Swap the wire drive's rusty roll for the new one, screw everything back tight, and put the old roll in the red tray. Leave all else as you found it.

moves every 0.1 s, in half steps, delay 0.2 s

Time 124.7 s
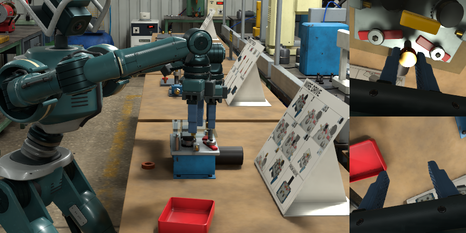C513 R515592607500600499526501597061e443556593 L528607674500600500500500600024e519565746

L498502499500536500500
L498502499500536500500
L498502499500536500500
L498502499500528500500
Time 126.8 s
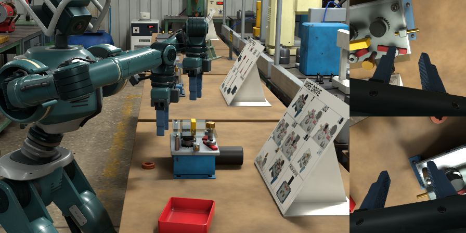C513 R492605648501600499515501599058e442559590 L516590701501600500537500593036e514554770

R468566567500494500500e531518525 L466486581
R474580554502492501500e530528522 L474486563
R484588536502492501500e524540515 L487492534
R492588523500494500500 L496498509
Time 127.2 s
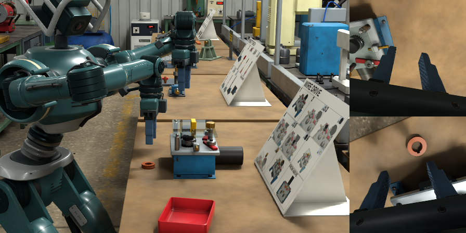C513 R483618664500600498509502600058e449562596 L508587721500600500537500593036e508556789

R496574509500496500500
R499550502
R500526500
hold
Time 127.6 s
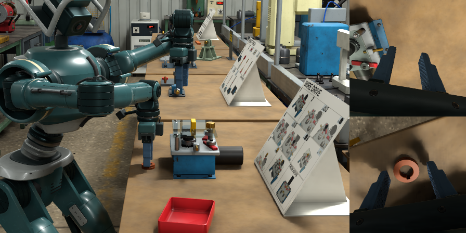C513 R482636669500600498505502600058e453571599 L507586723500600500537500593036e506556793

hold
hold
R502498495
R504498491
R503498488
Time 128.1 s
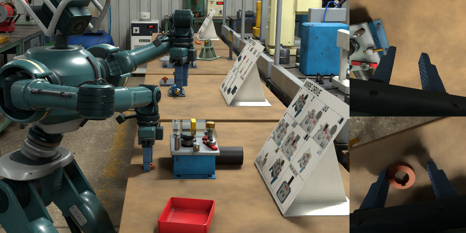C513 R482638669500600499505501600058e454572599 L507586723500600500537500593036e506556793

R502498490
R502498495
hold
hold
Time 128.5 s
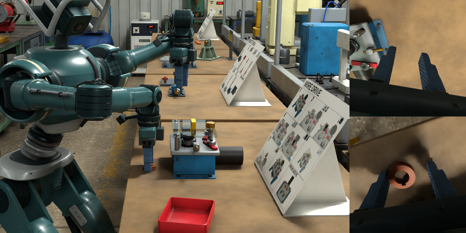C513 R482637666500600499505501600058e452572597 L507586723500600500537500593036e506556793

R500500500500500500460
R498500499500500500460
R498500499500500500460
R500500500500500500460
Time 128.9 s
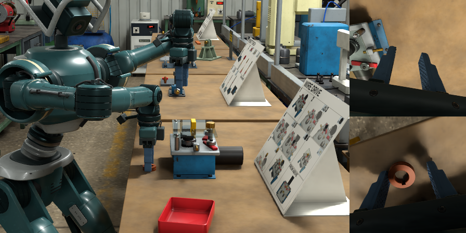C513 R483637666500600499505501600056e452572597 L507586723500600500537500593036e506556793

R500500500500500500462
hold
R500494500
R502468495500504500500
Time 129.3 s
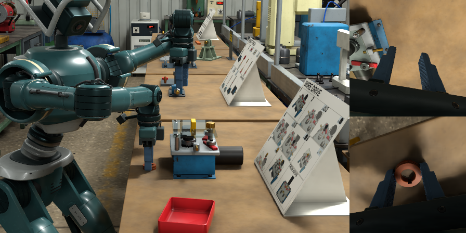C513 R482637666500600499505501600038e452572597 L507586723500600500537500593036e506556793

R505438485500508500500
R513428457500510500500
R521436428500514500500
R523460410500516500500
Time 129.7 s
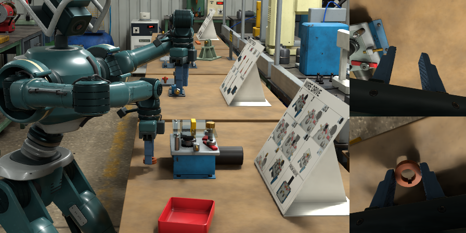C513 R483630665500600499508501600038e450569596 L507586723500600500537500593036e506556793

R524484403500514500500e448496459
R527496396500514500500e450500464
R529498392500516500500e453504468
R528500394500516500500
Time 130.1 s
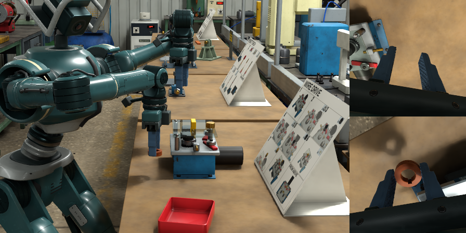C513 R488621646500600499519501598038e440565587 L507586723500600500537500593036e506556793

R528502394498516499500
R528502394498516499500
R529498392498516499500
R525496395498516499500
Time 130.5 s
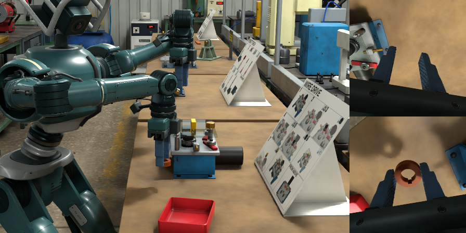C513 R494621622500600500531500595038e430567581 L507586723500600500537500593036e506556793

R523494396500514500500
R524494397500514500500
R527496396498516499500
R529498397498516499500
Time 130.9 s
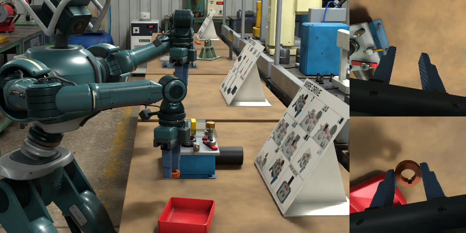C513 R500620598500600500542500591038e427568579 L507586723500600500537500593036e506556793

R531498398498514499500
R524498412498512499500
R517498433498510499500
R510500463498506499500
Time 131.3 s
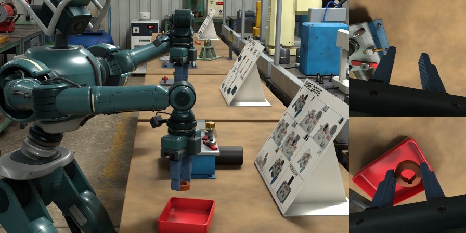C513 R506619575500600500552500585038e431569581 L507586723500600500537500593036e506556793

hold
hold
hold
R500498500
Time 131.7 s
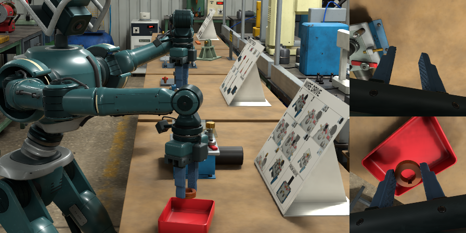C513 R508620565500600500556500583038e436569584 L507586723500600500537500593036e506556793

hold
R498514504
R497540507
R497560507
R498564505
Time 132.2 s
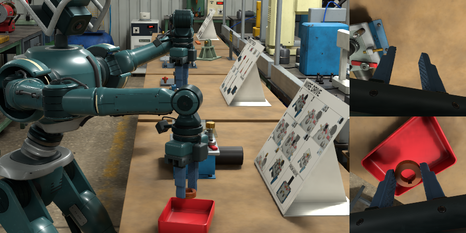C513 R508620566500600499556501583038e435570584 L507586723500600500537500593036e506556793

R498554504e499516497
R499538502
R499522502
hold
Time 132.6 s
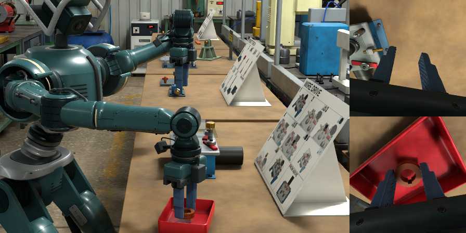C513 R508634567500600499556501583038e434575582 L507586723500600500537500593036e506556793

R500502500500500500514
R500502500500500500513
L500500500
hold
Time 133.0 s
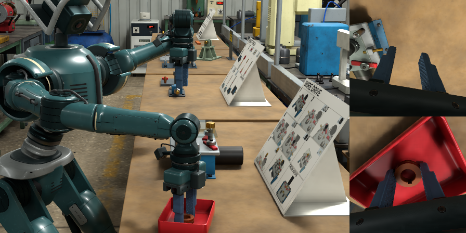C513 R508636567500600499556501583039e434576582 L507586723500600500537500593036e506556793

hold
hold
R498468499
R496436500500500500537
R484418510
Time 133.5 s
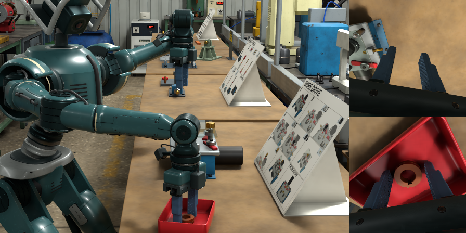C513 R508636567500600499556501583051e434576582 L507586723500600500537500593036e506556793

R468416523
R450424539
R438436551
R432442555
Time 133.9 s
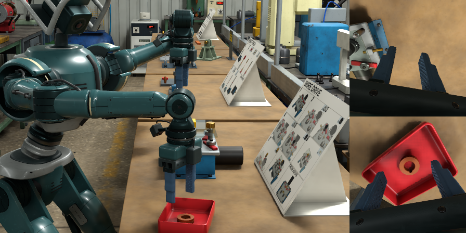C513 R504620570500600499556501583074e429569580 L507586723500600500537500593036e506556793

R432444553
R442454542
R456468530
R477484518
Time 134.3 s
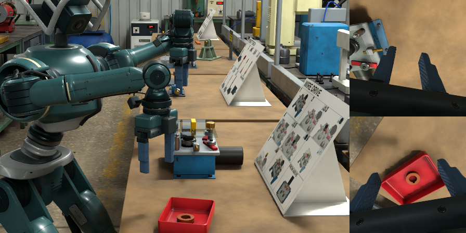C513 R490606581501600498556501583088e415564575 L507586723500600500537500593036e506556793

Re497490503
hold
hold
hold
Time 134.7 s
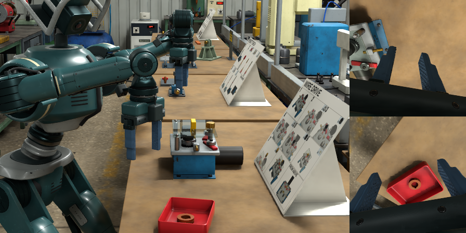C513 R483602585500600499556501583088e410563575 L507586723500600500537500593036e506556793

R500500500
hold
hold
hold
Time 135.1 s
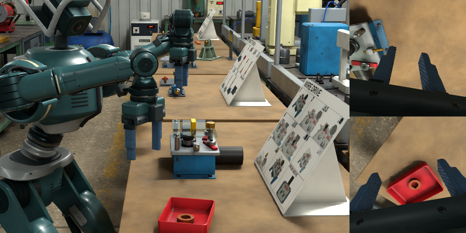C513 R483602585500600499556501583088e410562575 L507586723500600500537500593036e506556793

hold
hold
hold
hold
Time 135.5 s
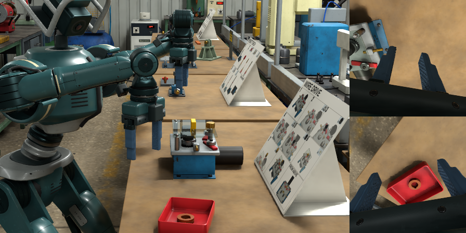C513 R483602585500600499556501583088e410562575 L507586723500600500537500593036e506556793

hold
hold
hold
hold
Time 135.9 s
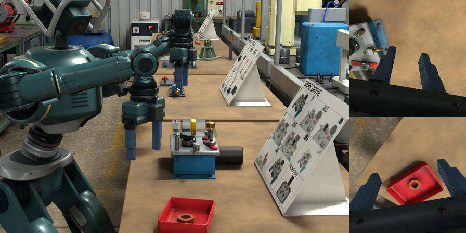C513 R483602585500600499556501583088e410562575 L507586723500600500537500593036e506556793

done
